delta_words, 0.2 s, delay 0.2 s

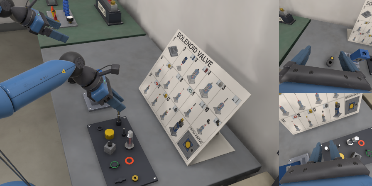R -27 601 674, 62 77 15, 23 0 -97, 28. L -279 492 960, 69 58 43, 48 8 -88, 94. Base. Camera 709, 4 63 77, 100 -7 0

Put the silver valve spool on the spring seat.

R down 16 L right 0 B500500500
